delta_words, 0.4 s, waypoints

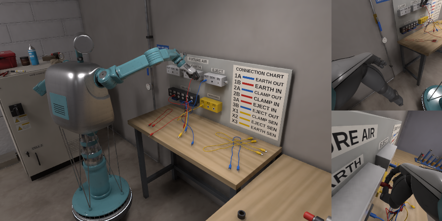R 173 480 1562, 30 90 31, 61 7 -79, 0, tips 17 35 106, 21 56 108, 7 45 61. L -707 559 1871, 21 91 -36, -87 0 -50, 96, tips 15 12 123, 21 -106 124, 4 -106 125. Base. Camera 790, -2 41 91, 100 6 0

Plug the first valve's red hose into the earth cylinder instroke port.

R up 1 tipaway 0 close 1t503523485i502478483m500500501 L right 0
